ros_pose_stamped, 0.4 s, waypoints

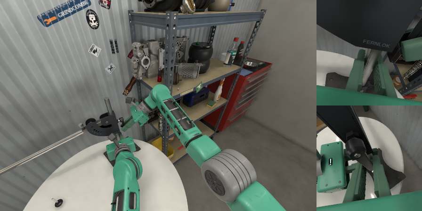R 684 -206 164, 25 77 -58, 93 -36 -8, 15. L 712 -187 117, 93 -27 -26, -28 -96 0, 18. Base. Camera 264 -58 624, 58 -53 -61, -67 -74 0
right_pose: {position: {x: 0.6843, y: -0.2056, z: 0.1645}, orientation: {x: -0.745, y: -0.486, z: -0.355, w: 0.287}}
right_gripper: {position: 0.0145}
left_pose: {position: {x: 0.7125, y: -0.1873, z: 0.1172}, orientation: {x: 0.785, y: -0.113, z: 0.603, w: 0.087}}
left_gripper: {position: 0.0175}
base: {forward: 0.0000, left: 0.0000, turn_left: 0.000}

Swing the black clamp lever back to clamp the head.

right_pose: {position: {x: 0.6823, y: -0.2050, z: 0.1625}, orientation: {x: -0.750, y: -0.482, z: -0.343, w: 0.298}}
right_gripper: {position: 0.0336}
left_pose: {position: {x: 0.7138, y: -0.1858, z: 0.1182}, orientation: {x: 0.786, y: -0.110, z: 0.603, w: 0.085}}
left_gripper: {position: 0.0416}
base: {forward: 0.0000, left: -0.0001, turn_left: 0.000}
